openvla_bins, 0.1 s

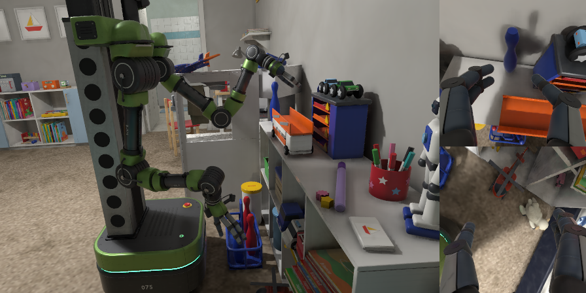R 38 324 1022, 44 89 9, 47 -15 -87, 126, tips 0 -75 146, 12 74 147, -12 74 147. L 353 -292 1312, 80 55 23, 6 30 -95, 63, tips 0 41 146, 12 -39 146, -12 -39 146. Camera 998, -6 -95 -30

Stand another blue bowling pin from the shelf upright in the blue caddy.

128 128 128 128 128 128 255 128 128 128 128 128 128 128 128 128 137 129 130 128 128 128 128 128 128 128 128 128 128 128 128 128
